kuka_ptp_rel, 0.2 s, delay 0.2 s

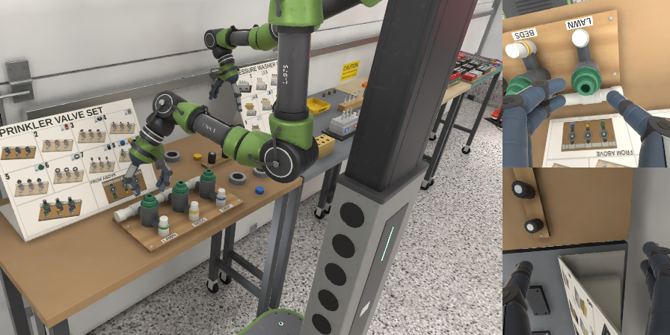R joints 0 49 27 0 -116 0, 643 -224 171, 0 0 -100, 100 0 0, 126, tips 0 -75 146, 12 74 147, -12 74 147. L joints 9 -15 112 -35 -80 -112, 379 324 133, 0 -4 -100, 26 97 -3, 48, tips 0 33 145, 12 -32 146, -12 -32 147. Torso joints 840. Camera -433 893 792, 55 -67 -50, -73 -67 11

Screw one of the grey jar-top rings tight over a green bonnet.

R: PTP_REL {A1 -0.03, A2 -1.76, A3 3.11, A4 0.15, A5 -0.12, A6 -0.01}
L: PTP_REL {A1 -3.61, A2 -0.45, A3 0.47, A4 -1.14, A5 -1.59, A6 2.50}
L: GRIP(76.0)
L: SET_thumb({thumb_x 0.0, thumb_y 5.0, thumb_z 0.0})
L: SET_index({index_x 0.0, index_y -5.0, index_z 0.0})
L: SET_middle({middle_x 0.0, middle_y -5.0, middle_z 0.0})
